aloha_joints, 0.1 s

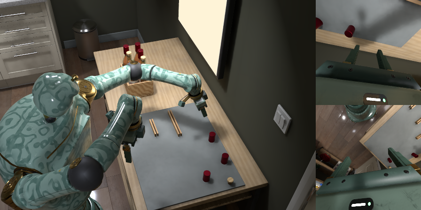R joints 135 5 -96 98 158 -101 119, 346 45 1180, 0 0 -100, 0 100 0, 110. L joints 69 65 -59 83 93 -96 75, 554 504 973, 29 17 -94, -50 86 0, 52. Torso joints 335. Base. Camera 632 -703 2161, -18 70 -69, 97 23 -1
[1.211, 1.131, -1.030, 1.451, 1.625, -1.681, 1.307, 0.47, 2.353, 0.095, -1.680, 1.711, 2.760, -1.756, 2.083, 1.00, 0.335, 0.000, 0.000, 0.000]

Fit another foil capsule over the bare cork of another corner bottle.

[1.222, 0.978, -1.049, 1.327, 1.537, -1.657, 1.316, 0.47, 2.353, 0.096, -1.679, 1.711, 2.760, -1.755, 2.083, 1.00, 0.335, 0.000, 0.000, 0.000]
